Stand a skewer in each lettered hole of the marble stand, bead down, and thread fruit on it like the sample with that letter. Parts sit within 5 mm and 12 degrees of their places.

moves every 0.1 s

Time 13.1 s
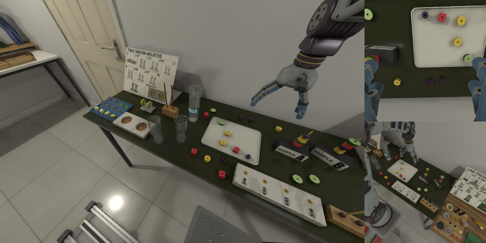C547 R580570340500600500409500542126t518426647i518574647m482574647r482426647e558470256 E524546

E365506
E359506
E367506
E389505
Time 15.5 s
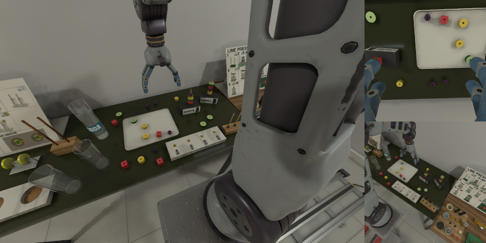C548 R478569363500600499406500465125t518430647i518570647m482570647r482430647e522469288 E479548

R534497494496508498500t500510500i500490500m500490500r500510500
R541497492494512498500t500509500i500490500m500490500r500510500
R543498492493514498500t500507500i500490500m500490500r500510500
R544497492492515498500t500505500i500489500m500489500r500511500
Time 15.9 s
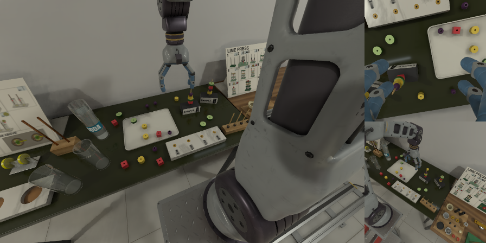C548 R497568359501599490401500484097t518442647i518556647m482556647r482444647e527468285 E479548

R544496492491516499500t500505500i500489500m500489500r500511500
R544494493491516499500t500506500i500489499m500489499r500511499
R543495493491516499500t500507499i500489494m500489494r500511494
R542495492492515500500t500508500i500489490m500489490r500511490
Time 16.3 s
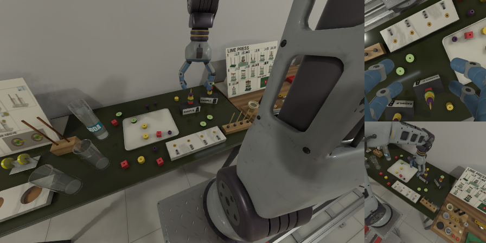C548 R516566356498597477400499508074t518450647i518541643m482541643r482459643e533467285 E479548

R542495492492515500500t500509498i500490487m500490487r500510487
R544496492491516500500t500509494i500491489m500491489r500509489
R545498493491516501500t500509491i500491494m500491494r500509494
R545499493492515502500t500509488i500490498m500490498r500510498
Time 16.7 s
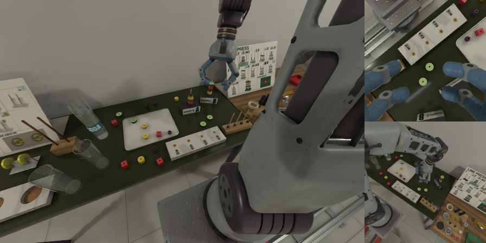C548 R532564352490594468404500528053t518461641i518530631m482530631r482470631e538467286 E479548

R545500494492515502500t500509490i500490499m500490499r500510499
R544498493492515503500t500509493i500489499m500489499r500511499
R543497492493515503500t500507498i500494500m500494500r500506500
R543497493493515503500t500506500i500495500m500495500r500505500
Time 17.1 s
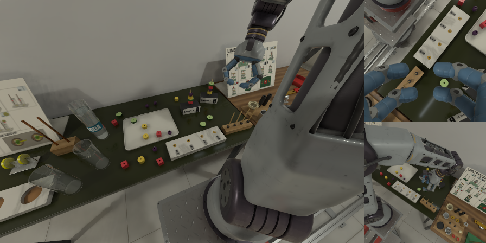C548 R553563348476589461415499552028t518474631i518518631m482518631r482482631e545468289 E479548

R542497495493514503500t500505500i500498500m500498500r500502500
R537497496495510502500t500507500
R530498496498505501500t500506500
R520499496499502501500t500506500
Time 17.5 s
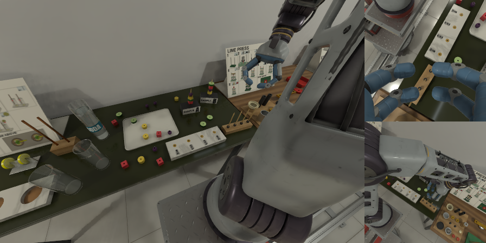C548 R568562346467585460422499563019t518481631i518516631m482516631r482484631e552470293 E479548

R512500498t500502498i500496498m500496498r500504498
R506500499t500501500i500499500m500499500r500501500
Rt500501500
Ri500502501m500502501r500498501
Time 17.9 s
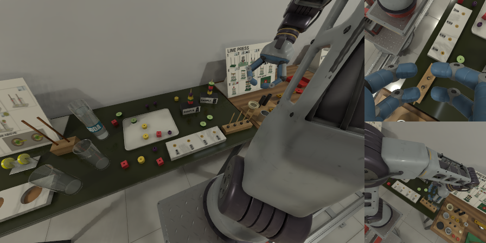C548 R570562346467585460422500563016t518483631i518515630m482515630r482485630e553471293 E479548

hold
Ri500501500m500501500r500499500
hold
hold
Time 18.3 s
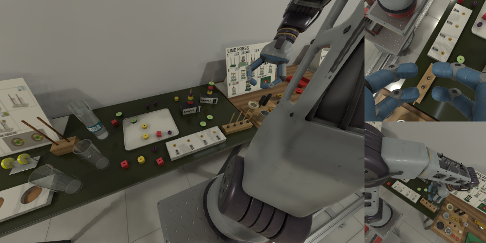C548 R570562346467585460422500563016t518484631i518516631m482516631r482484631e553471293 E479548

R498497500
R495497499500500499500
R489507498
R482520497
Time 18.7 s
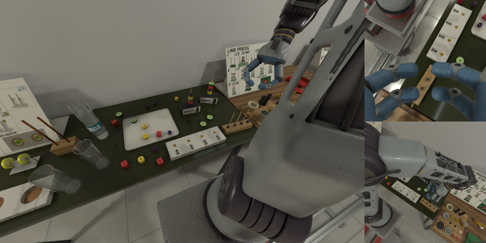C548 R567563345468586460422500563016t518484631i518516631m482516631r482484631e552470292 E479548

R477531496
R475536495
R481535496500501500500
R490530497
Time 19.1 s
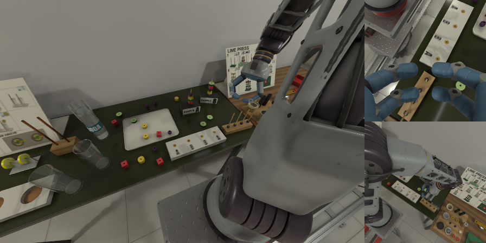C548 R558578344467585459423501563016t518484631i518516631m482516631r482484631e551471295 E479548

R496522498
R498514498
R500507499
hold
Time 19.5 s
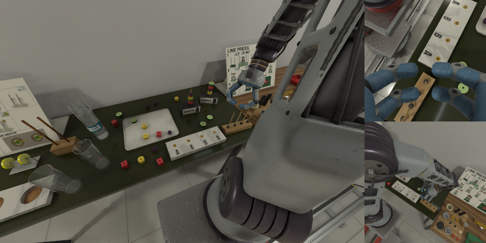C548 R557583343467585460423500563016t518484631i518516631m482516631r482484631e551472298 E479548

hold
hold
hold
R499505499
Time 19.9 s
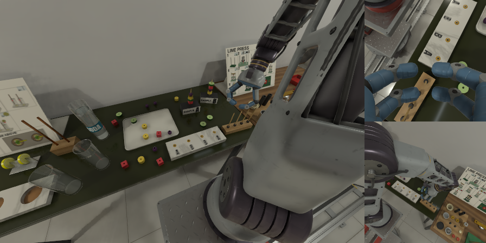C548 R557583343467586460423500564016t518484631i518516631m482516631r482484631e551472298 E479548

R497511498
R497520497
R499527497
R500528498
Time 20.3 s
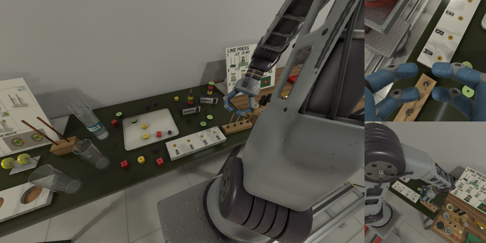C548 R556593342467585459423501563016t518484631i518516631m482516631r482484631e553474302 E479548

R499523499
R499516500
R500510500
hold
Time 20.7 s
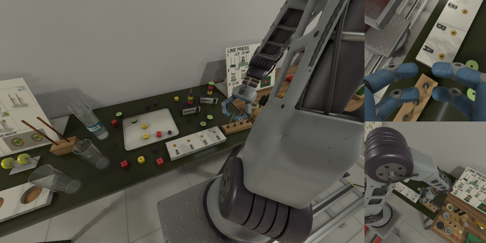C548 R556599342467585460423500563016t518484631i518516631m482516631r482484631e554476307 E479548

hold
R500500500
hold
hold
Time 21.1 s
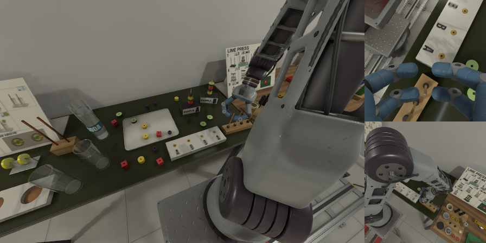C548 R556599342467585460423500564016t518484631i518516631m482516631r482484631e554476307 E479548

R501500500
R501499500
R501499500
hold
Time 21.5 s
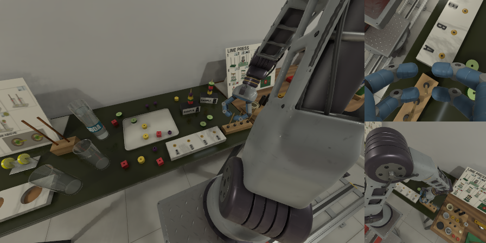C548 R556599342467585460423500564016t518484631i518516631m482516631r482484631e555476307 E479548

hold
hold
hold
Rt500504500i500497500m500497500r500503500
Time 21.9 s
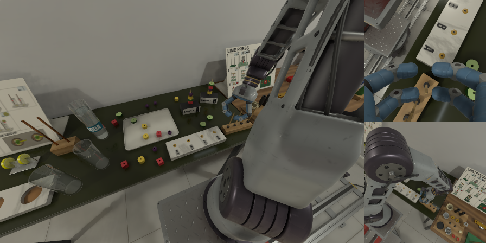C548 R556599342467585460423500564016t518484631i518516631m482516631r482484631e555476307 E479548

Rt500505500i500495500m500495500r500505500
Rt500505500i500495500m500495500r500505500
Rt500504500i500495500m500495500r500505500
Rt500503500i500495500m500495500r500505500
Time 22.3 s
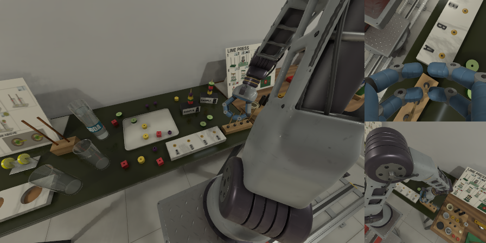C548 R556599342467585460423500564004t518490631i518510631m482510631r482490631e555476307 E479548

Rt500503500i500495500m500495500r500505500
Rt500504500i500495500m500495500r500505500
Rt500504500i500496500m500496500r500504500
Rt500500499i500498499m500498498r500502498
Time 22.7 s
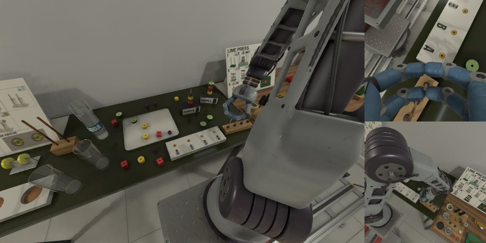C548 R556599342467585460423500564000t518494631i518507632m482507632r482493632e555476307 E479548

Rt500501498i500495497m500495496r500506496
Rt500503496i500492494m500491494r500509494
Rt500505496i500492494m500490493r500510493
hold
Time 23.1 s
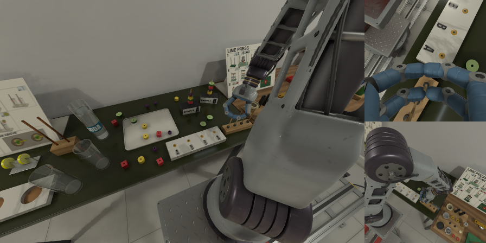C548 R556599342467585460423500564000t518493629i518505629m482508631r482493631e555476307 E479548

R500497500m500490494
R500490500r500510494
R500482500
R500475499
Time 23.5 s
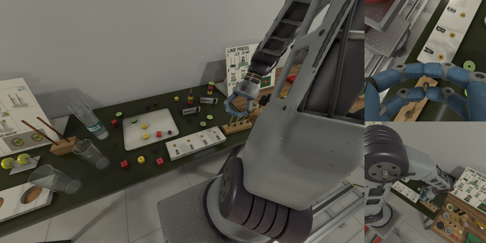C548 R556594342467586460423500564000t518493629i518505629m482508631r482493631e554475304 E479548

R496476497
R489481495500499501500
R478488491
R466495485499499500500
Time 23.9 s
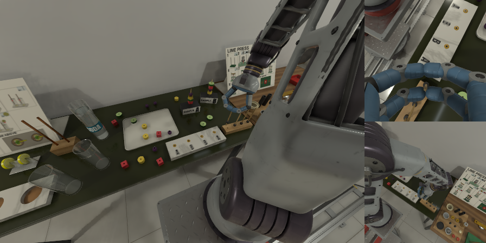C548 R549586338467585460422500563000t518493629i518505629m482508631r482493631e549471297 E479548

R457499481499498500500
R454501480500498500500
R453501480500498501500
R453503480500498501500
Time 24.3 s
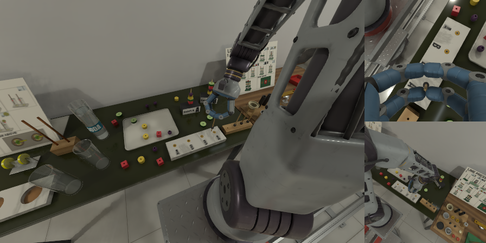C548 R532587331469585458420501560000t518493629i518505629m482508631r482493631e542468289 E479548

R453503481
R452501481500499500500
R451501482500498500500
R450502482500498501500
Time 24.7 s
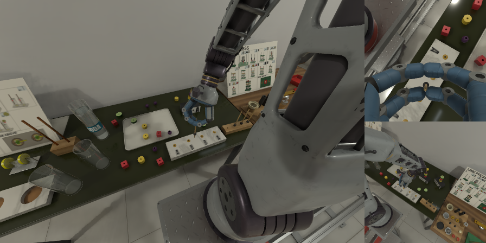C548 R511588323471586457419501558000t518493629i518505629m482508631r482493631e536467283 E479548

R453502483
R459500484500499501500
R468502488
R477507493
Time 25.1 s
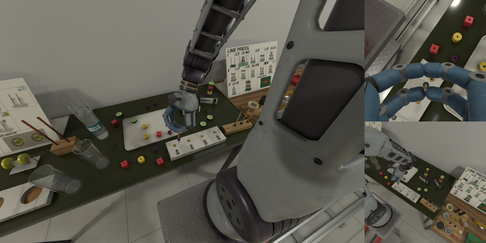C548 R493589316471586457417501556000t518493629i518505629m482508631r482493631e531466281 E479548

R486510496
R494510498
R498507499500500501500
R500503500
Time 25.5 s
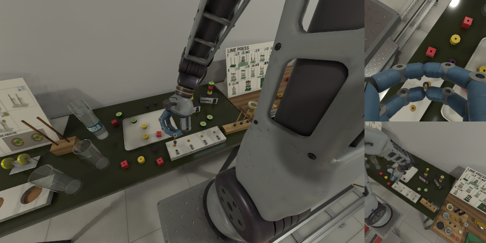C548 R490592315471585457417500556000t518493629i518505629m482508631r482493631e529467284 E479548

hold
hold
hold
hold
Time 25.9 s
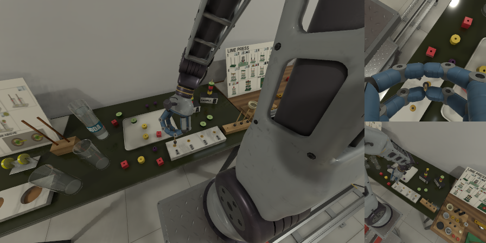C548 R490592315471585457417500556000t518493629i518505629m482508631r482493631e529467284 E479548

R497502502
R495503503
hold
R499500501
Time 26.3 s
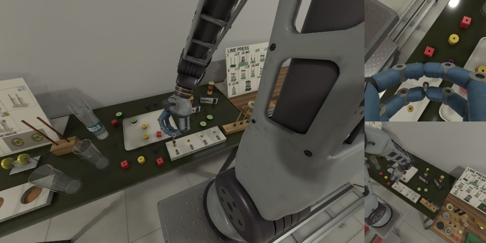C548 R489593316471585457417500556000t518493629i518505629m482508631r482493631e528468285 E479548

hold
hold
hold
R500503500
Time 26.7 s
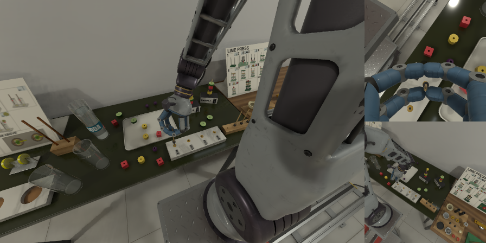C548 R489593316471585457417500556000t518493629i518505629m482508631r482493631e528468286 E479548

R500505500
hold
hold
hold
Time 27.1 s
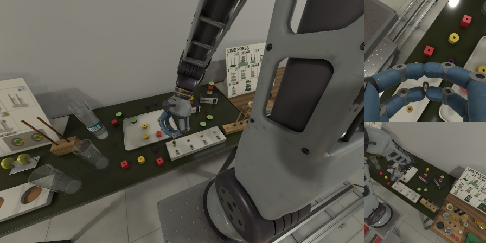C548 R489594316471585457417500556000t518493629i518505629m482508631r482493631e528468287 E479548

hold
hold
R501497500
R501495501
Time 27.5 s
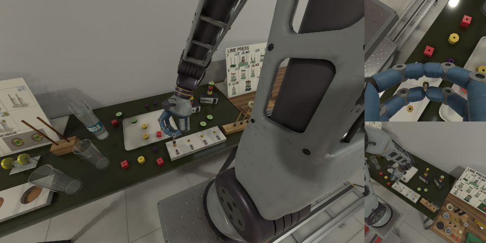C548 R489593316471585457417500556000t518493629i518505629m482508631r482493631e528468286 E479548

R500496501
hold
hold
R500500500
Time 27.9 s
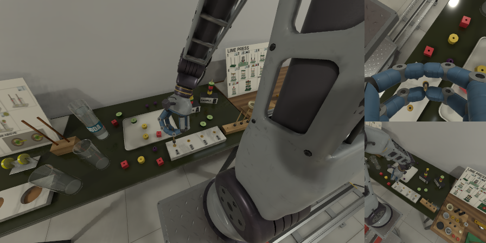C548 R489593316471585457417500556000t518493629i518505629m482508631r482493631e528468286 E479548

hold
hold
R500502499
R500505499
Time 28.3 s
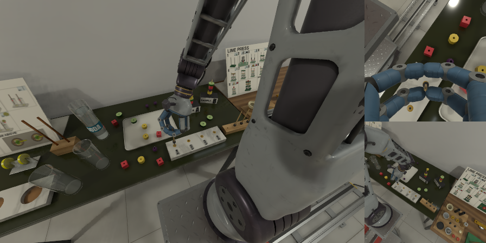C548 R489593316471585457417500556000t518493629i518505629m482508631r482493631e528468286 E479548

hold
hold
hold
hold
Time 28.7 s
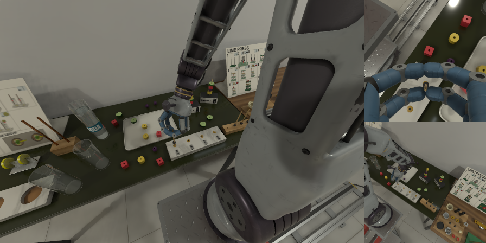C548 R489594316471585457417500556000t518493629i518505629m482508631r482493631e528468286 E479548

hold
R500498500
R500496500
hold
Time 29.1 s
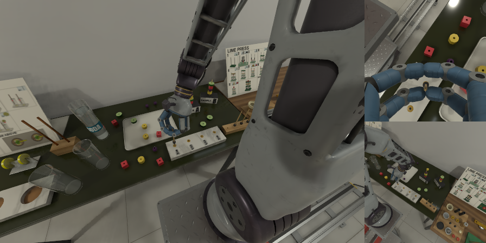C548 R489593316471585457417500556000t518493629i518505629m482508631r482493631e528468286 E479548

hold
R500500500
hold
hold
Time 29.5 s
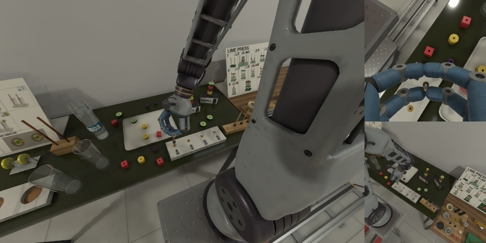C548 R489593316471585457417500556000t518493629i518505629m482508631r482493631e528468285 E479548

R500502500
R501503500
R501503500
hold
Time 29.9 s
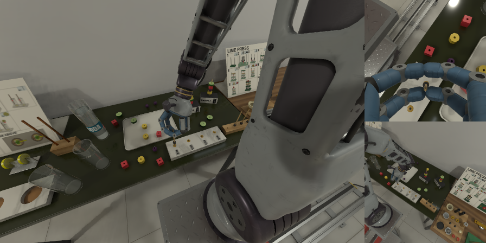C548 R489594316471585457417500556000t518493629i518505629m482508631r482493631e528468286 E479548

hold
hold
hold
R500497500
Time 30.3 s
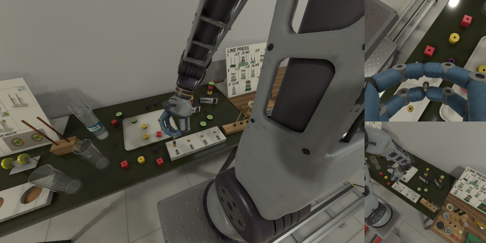C548 R489594316471585457417500556000t518493629i518505629m482508631r482493631e528468286 E479548

R500495500
hold
hold
hold
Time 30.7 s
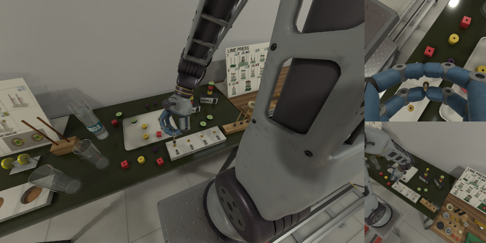C548 R489593316471585457417500556000t518493629i518505629m482508631r482493631e529467285 E479548

hold
hold
R499502500
R499504500
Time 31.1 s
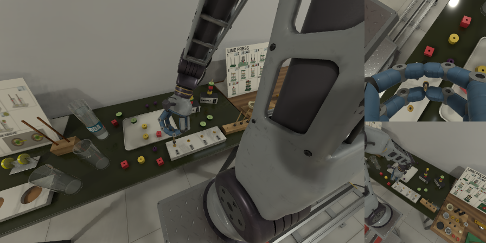C548 R489593316471585457417500556000t518493629i518505629m482508631r482493631e528468286 E479548

hold
R500501500
hold
hold
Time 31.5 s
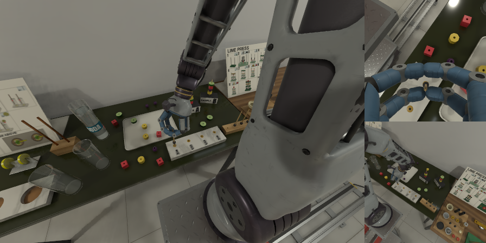C548 R489594316471585457417500556000t518493629i518505629m482508631r482493631e528468286 E479548

hold
R501505500
R502510500
R502512501
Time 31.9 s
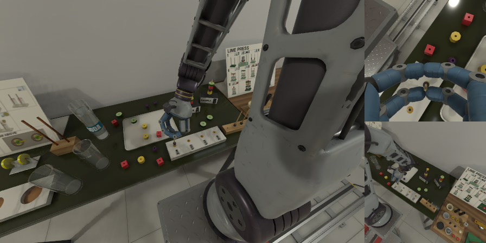C548 R489597316471585457417500556000t518493629i518505629m482508631r482493631e528468288 E479548

R501510502
hold
hold
hold
